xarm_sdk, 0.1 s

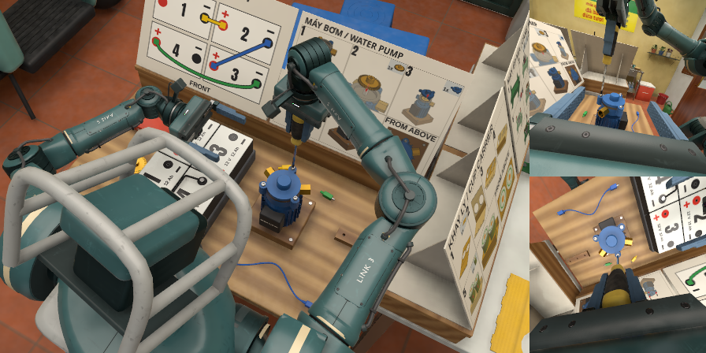R 508 -21 316, -1 0 -100, 16 99 0, 29. L 466 128 244, 0 -100 0, -100 0 0, 110. Base. Camera -98 -231 1163, 48 22 -85, 47 -88 3
right.set_servo_cartesian([508.4, -21.0, 316.5, -180.0, -0.5, 170.9])
right.set_gripper_position(223)
left.set_servo_cartesian([466.2, 128.3, 243.8, 115.7, -89.9, -25.6])
left.set_gripper_position(850)
base.move(0.0, 0.0, 0.0)

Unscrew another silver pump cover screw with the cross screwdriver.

right.set_servo_cartesian([508.4, -21.0, 313.5, -180.0, -0.5, 170.8])
right.set_gripper_position(0)
left.set_servo_cartesian([466.2, 128.2, 243.9, 170.2, -89.9, -80.1])
